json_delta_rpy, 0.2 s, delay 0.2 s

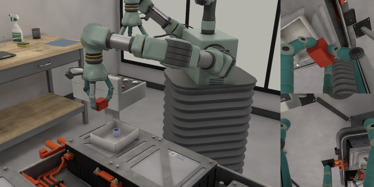R 383 9 357, 0 0 -100, 0 100 0, 142, tips 0 -82 147, 71 41 147, -71 41 147. L 558 339 233, 0 0 -100, 73 -69 0, 35, tips 0 8 144, 29 -15 146, -32 -16 146. Camera 566 1371 681, -15 -91 -38, -99 16 0

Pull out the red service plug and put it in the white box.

{"left": {"position": {"x": -12.7, "y": 18.8, "z": -4.7}, "rotation": {"roll": 0.0, "pitch": 0.1, "yaw": 0.7}, "grip": 0.15}}
